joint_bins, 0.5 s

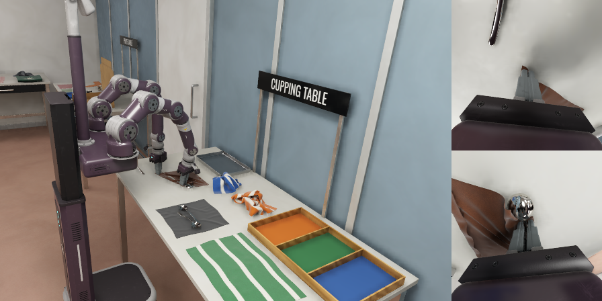R joints -19 53 45 59 31 28 -121, 437 -3 18, -9 22 -97, -93 -37 0, 9. L joints 0 45 44 91 15 0 -86, 370 190 13, 0 0 -100, 94 33 0, 2. Torso joints 805. Base. Camera -324 -1560 885, 52 78 -36, 84 -53 6

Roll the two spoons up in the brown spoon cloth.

128 128 128 128 128 128 128 24 128 128 128 128 128 128 128 0 128 128 128 128
